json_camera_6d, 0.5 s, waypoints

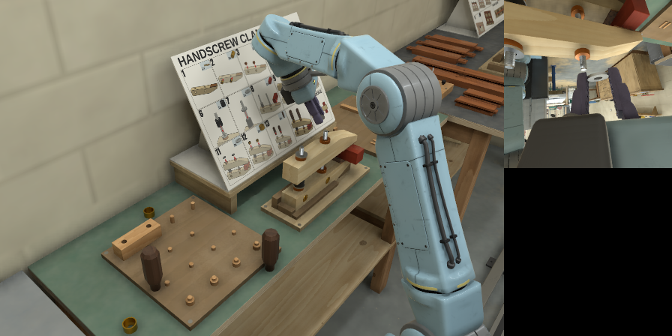R 144 -111 997, 49 77 41, 19 -56 81, 25. Base. Camera 665, 0 -82 -57
{"arm": {"position": [0.144, -0.111, 0.997], "rotation": [-0.849, 0.317, 0.422, 0.193, -0.558, 0.807], "gripper": 0.025}, "base": [0.000, 0.000, 0.000]}

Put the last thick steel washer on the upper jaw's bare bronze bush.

{"arm": {"position": [0.158, -0.090, 0.984], "rotation": [-0.849, 0.316, 0.422, 0.194, -0.557, 0.808], "gripper": 0.000}, "base": [0.000, 0.000, 0.000]}
